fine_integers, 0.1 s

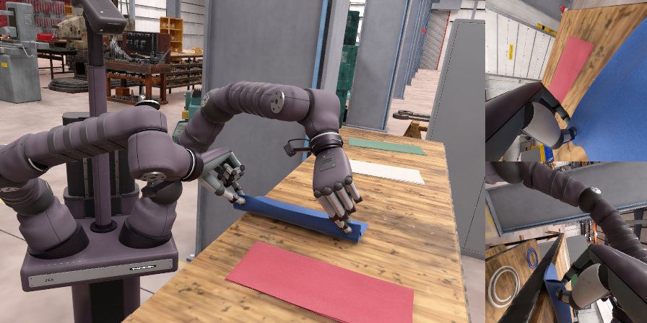R 506 293 1237, 10 73 -67, -84 43 34, 0, tips 14 31 141, 15 46 142, 7 38 65, -9 37 57, -23 35 51. L 677 455 1237, 30 44 -84, -74 67 8, 0, tips 15 -31 141, 15 -46 142, 7 -38 66, -9 -37 58, -23 -35 52. Camera 1225 18 1575, -89 34 -32, 33 94 7
50561,29337,123663,-11594,22290,9031,0,1378,3104,14100,1485,4604,14218,707,3766,6504,-901,3666,5726,-2343,3544,5146,67711,45495,123672,-10415,24198,4076,0,1456,-3068,14070,1484,-4608,14203,702,-3805,6573,-898,-3662,5774,-2337,-3534,5168

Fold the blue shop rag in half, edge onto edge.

51243,28672,122480,-11723,22218,9321,0,1566,4661,13672,1706,3318,13672,698,3771,6500,-899,3596,5762,-2274,3467,5205,68429,44810,122538,-10459,24185,4113,43,1561,-4483,13666,1691,-3300,13598,687,-3720,6589,-896,-3658,5782,-2289,-3507,5206
